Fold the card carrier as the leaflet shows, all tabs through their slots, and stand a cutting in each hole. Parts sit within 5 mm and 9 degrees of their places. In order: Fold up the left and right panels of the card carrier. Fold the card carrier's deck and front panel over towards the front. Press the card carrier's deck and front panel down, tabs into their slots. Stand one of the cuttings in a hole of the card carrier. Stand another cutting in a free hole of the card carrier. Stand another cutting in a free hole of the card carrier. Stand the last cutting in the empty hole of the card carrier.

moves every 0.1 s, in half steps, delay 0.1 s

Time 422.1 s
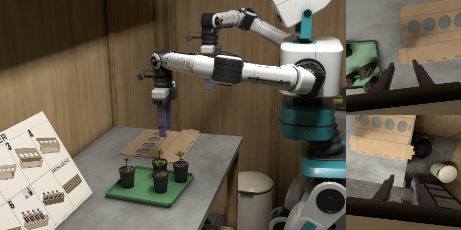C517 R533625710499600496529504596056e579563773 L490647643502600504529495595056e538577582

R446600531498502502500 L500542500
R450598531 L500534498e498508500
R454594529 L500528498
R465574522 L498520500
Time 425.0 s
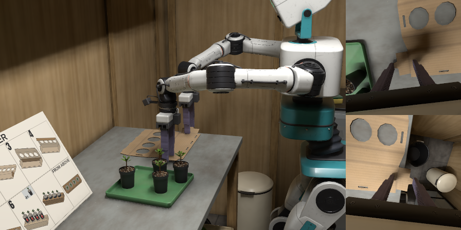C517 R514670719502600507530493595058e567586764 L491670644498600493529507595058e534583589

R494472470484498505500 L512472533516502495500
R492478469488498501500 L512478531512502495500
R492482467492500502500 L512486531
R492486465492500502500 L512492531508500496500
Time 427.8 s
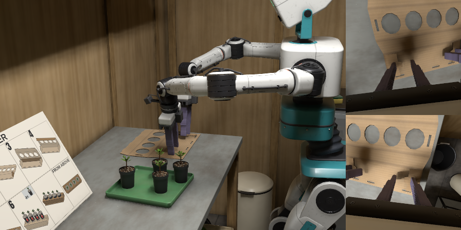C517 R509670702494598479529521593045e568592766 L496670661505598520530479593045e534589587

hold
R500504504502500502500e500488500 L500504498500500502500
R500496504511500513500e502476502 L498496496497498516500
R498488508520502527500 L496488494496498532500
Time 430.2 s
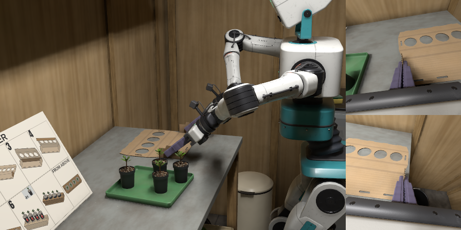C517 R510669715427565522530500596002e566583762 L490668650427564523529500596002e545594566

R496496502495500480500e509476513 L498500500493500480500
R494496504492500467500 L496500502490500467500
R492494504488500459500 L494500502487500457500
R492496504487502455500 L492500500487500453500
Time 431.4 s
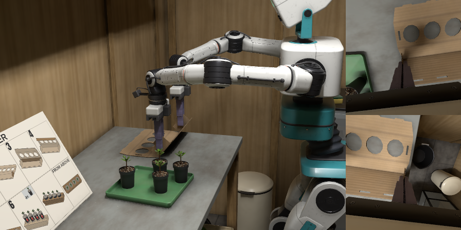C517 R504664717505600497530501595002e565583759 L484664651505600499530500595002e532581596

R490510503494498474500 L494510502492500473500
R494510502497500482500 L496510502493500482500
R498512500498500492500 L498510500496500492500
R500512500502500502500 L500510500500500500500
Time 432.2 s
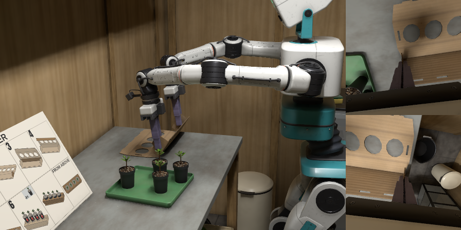C517 R503663717511599497529500596002e562588751 L483664652510599496530501595002e530584606

R512512497512500537500 L510516493510500535500
R514512497512500539500 L512516493512500537500
R514512497512500539500 L514516493512500539500
R514512497510500537500e515466515 L514516495512500537500
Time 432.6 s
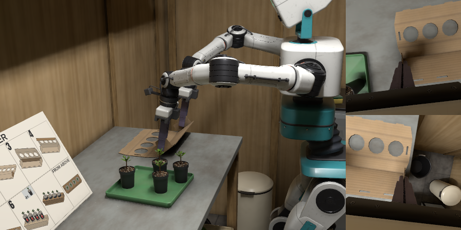C517 R506664717479598506530500595002e568579764 L485665651478597506530501595002e535578587

R514510499506500528500 L514514497508500527500
R510508499505500518528 L512512497507500518528
R504506500503500510500 L506510498504500508500
hold
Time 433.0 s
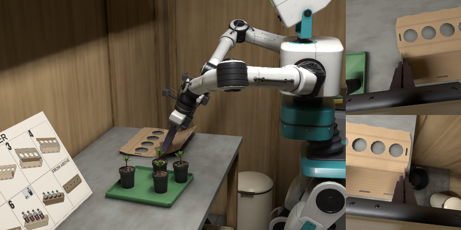C517 R508666716459590512530501595002e570573766 L487666650458590512529500596003e540579576

R500502500
R500502500
L500500500500500500500
hold
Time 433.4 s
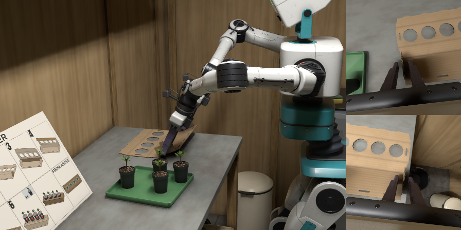C517 R508666716459590512530500595030e570573766 L487666650459590512530500596030e540579576

hold
R504490498 L506480498e506484496
R510476497 L512456497498502498540
R514458497 L514436497496512498540
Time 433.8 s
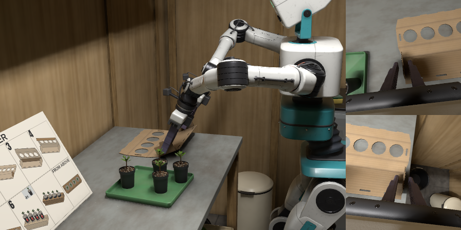C517 R509664716459591512530500595030e571572766 L488663650459590512530500595030e541578576

R516448495500500498470 L510430499492526496540
R515444485500500500500 L490452507486540495540
R510450471502500504500 L467480516482552495540
R495476452505500512500 L457494517482558495540e478498537
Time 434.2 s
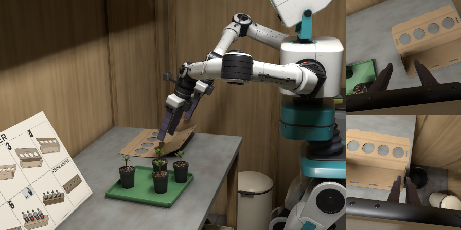C517 R512653713459590512530501595004e573566767 L488651651465593514552506585078e543573574

R478504437507500520500 L457494515482560495525e477498541
R473532446507500522500 L457492515482560495500e475502547
R476550466505500522500 L457494517482558497500
R483554487505500520500 L455494517482558497500
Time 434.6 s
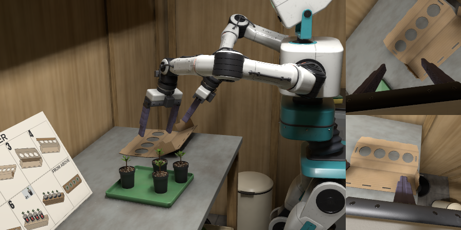C517 R507655702446583517530500595000e568566755 L478650655476596515584513552110e538573583

R490550497503498514500 L455492517480558497500
R494542502502498508500 L455490517480558497500
R500532500 L455490517482558497500
R502526500 L455492515482558497500
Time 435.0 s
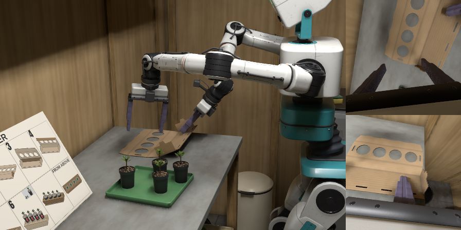C517 R505666701439577519529500596000e564573749 L469648659485598510599514508110e532576598

R504524502 L457494513484552497500
R504520502 L469504510488538499500
R504516502 L482514505492522502500
R502510500 L490510499496510502500
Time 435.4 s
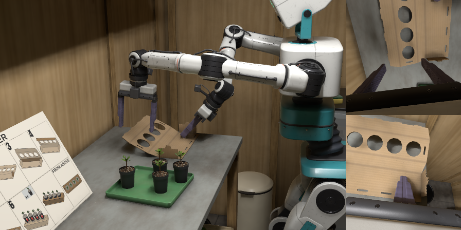C517 R506670701438577519529500596000e563576749 L462648662490599504596510473110e530580616

hold
hold
hold
L496522500e500502500
L494546502
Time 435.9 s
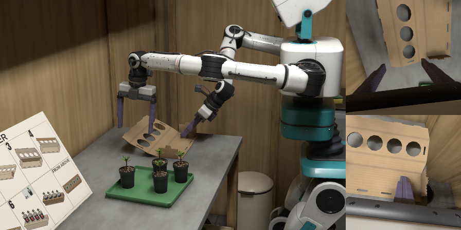C517 R506670701438576519529500596000e563577749 L461649662490599503595510470110e530581618

L496558502
L498558502
L502538498
L510514497
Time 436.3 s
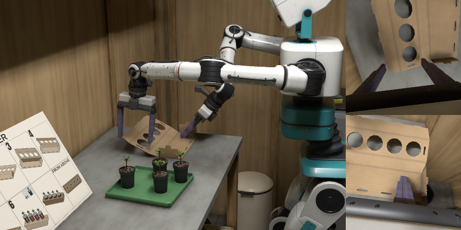C517 R506670701438576519529500596000e563576749 L460660662490599503595510470110e529586619

L518486495500500498500
R502510500 L526466494500500494472
L526450496498500492500
L524444495497500490460
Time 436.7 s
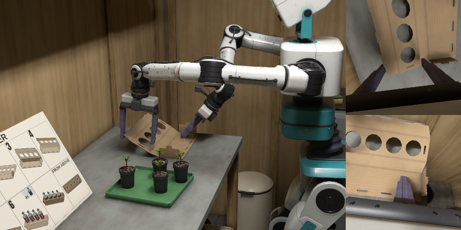C517 R506670701438576519529500596000e563576749 L464658661491600503595510471110e529584614

L522438495497500490460e508464506
L529440492497500490460
L543456487498500492460
L551470481500500496460
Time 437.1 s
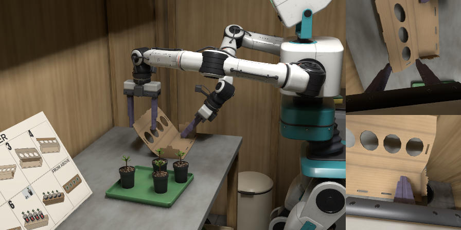C517 R506670701438576519529500596000e563576749 L469644660498600501596502471069e530577614

L549480479498500498474
L541488484498500498471
L522494493
L506500496
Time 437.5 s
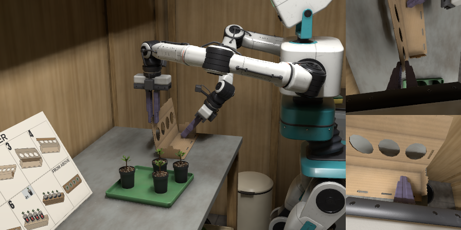C517 R506670701438576519529500596000e563576749 L480639656499600500596501471003e533572602

hold
hold
hold
R504510500500498498500 L488504499505502514500e507490476
R506510500500496498500 L478510503508500531500
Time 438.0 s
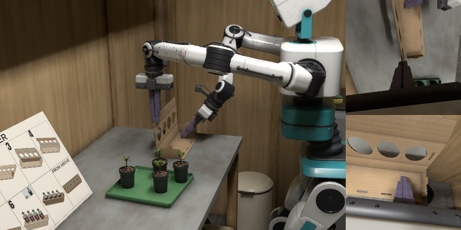C517 R506670701438576519529500596000e563576749 L481639655500600500596500472002e533572601

R506510498500496498500 L470516502512500541500
L464522504513498549500
R506510500 L462528504513498553500
L464530504513500553500
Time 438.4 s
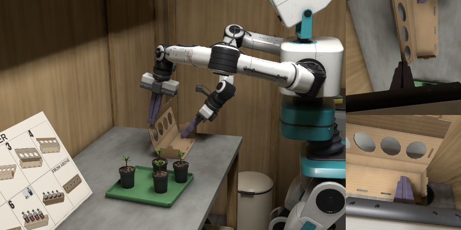C517 R506670701437576517527501596000e563576749 L475641657471595508592530474002e536571589

L466534504513500551500
L470538502511500549500e506532470
L472540504511500549500e497546484
L471542508511500547500e493562490
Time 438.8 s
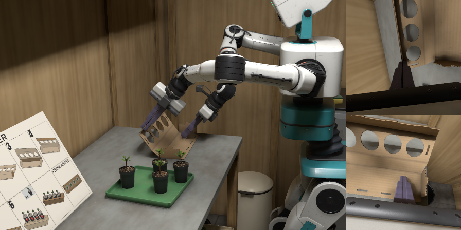C517 R506670701437576517527501596000e563576749 L469647659435574518571567480002e539576580

L478536507510502539500
L484528505508502531500
L492516504505502516500
L496508500
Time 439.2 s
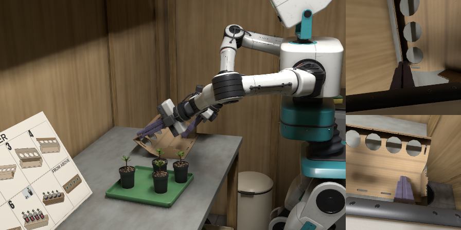C517 R506670701437576517527501596000e563576749 L464654660416548524547587487002e538590578

hold
hold
L498502500496500492500
L498498498493500478500
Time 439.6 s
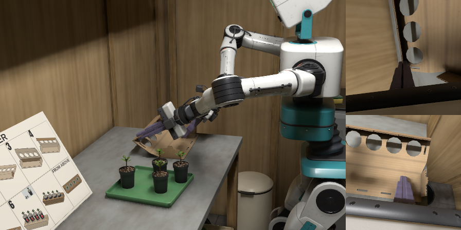C517 R506670701437576517527501596000e563576749 L464655660415547524545588488002e537591578

L498494498492500467500
L496492498490500461500
L496492498489500457500
L496490498489498457500
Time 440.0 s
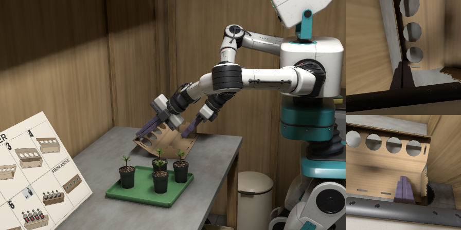C517 R506670701437576517527501596000e563576749 L464653660429568520565573481002e537580582

L496490496489498457500
L496492496487498457500
L496492496487498457500e480496567
L496492496486500459500e479502577
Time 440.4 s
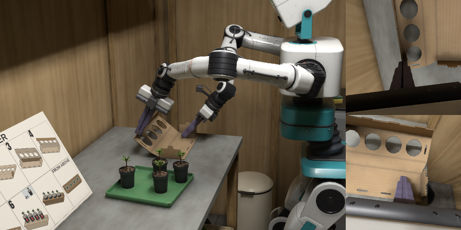C517 R507670700437576517527501596000e563576749 L464651660458590513587543476002e534574592

L498494498488500467500
L498496498491500475528
L498498498495500488500
L498500498496500498500
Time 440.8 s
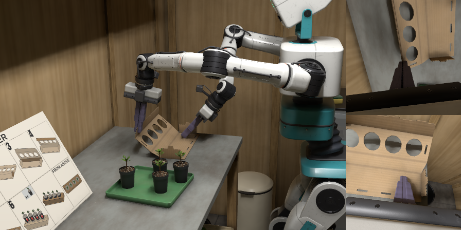C517 R507670700437576517527501596000e563576749 L464649660485599506595516473002e531577608

hold
hold
hold
hold
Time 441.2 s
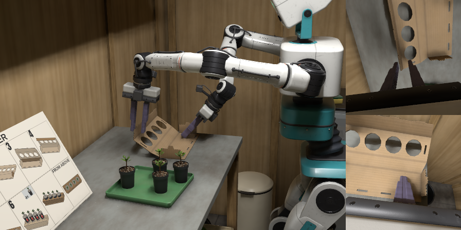C517 R507670700437576517527501596000e563576749 L464649660487599504595514473030e531577610

hold
R504510502 L500508500498500494500
L502514498497500488500
R506510500500498496500 L502516498497498486500
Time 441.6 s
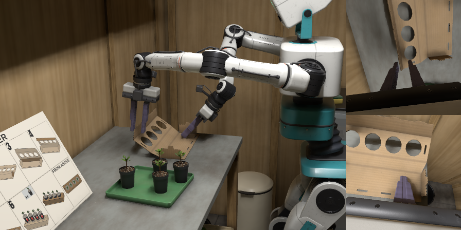C517 R507670700437576517527501596000e563576749 L464650660488599503595513473030e530578611

L504514498497498488500
L514502495
L525488491500500504510
L535478488503500514500
